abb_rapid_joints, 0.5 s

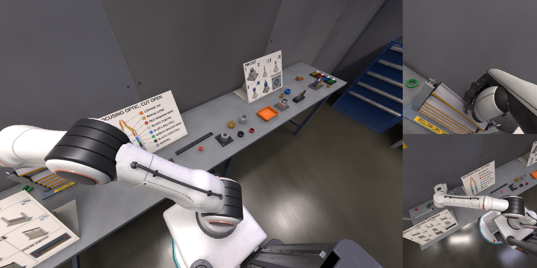R joints -50 41 68 -62 64 56, 643 508 210, 9 -7 -99, 99 -4 10, 0, tips 21 57 176, 35 74 178, 9 75 177, -15 61 79, -32 60 72. Torso joints 538. Base. Head -34 52. Camera 4 116 778, 51 -35 -79, -56 -83 0
MoveAbsJ [-50.2,40.7,67.7,-61.6,63.6,55.5], vmax, fine, tool0;
g_MoveTo 0.0;
Set_thumb [20.9,56.5,176.2];
Set_index [34.5,73.8,177.5];
Set_middle [8.8,75.2,176.8];
Set_ring [-14.8,61.0,79.4];
Set_little [-31.6,60.0,72.1];
Set_torso [538.2];
Set_base [0.0,0.0,0.0];
Set_head [-33.9,52.0];

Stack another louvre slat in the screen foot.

MoveAbsJ [-50.5,41.6,67.2,-61.8,63.4,56.2], vmax, fine, tool0;
Set_thumb [23.2,74.7,169.5];
Set_index [32.0,65.2,174.0];
Set_middle [8.0,67.6,173.3];
Set_ring [-15.1,61.4,79.2];
Set_little [-31.0,59.9,72.0];
Set_base [0.0,0.2,0.0];
